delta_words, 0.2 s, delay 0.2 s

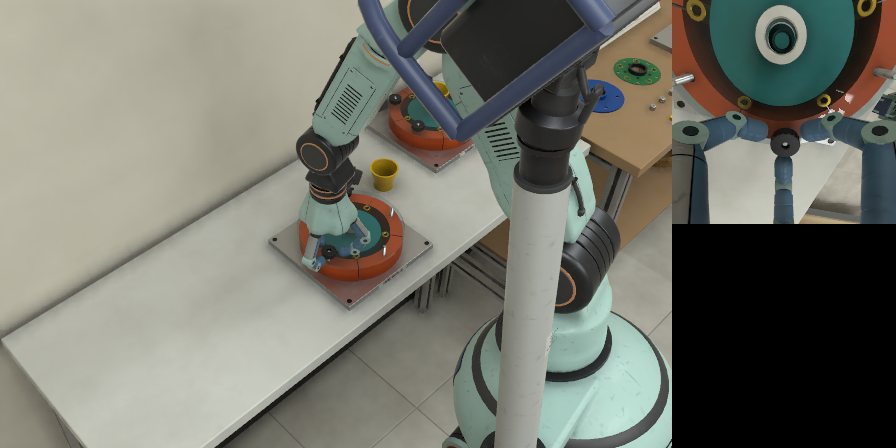R -6 1035 924, 0 100 0, 50 0 -87, 34, tips 0 -25 133, 22 12 132, -22 12 132. Base. Camera 1932, 0 72 69, 100 -1 0

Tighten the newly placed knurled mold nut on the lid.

R right 0 tipaway 0 close 8t500507500i494497500m506497500 B500500500
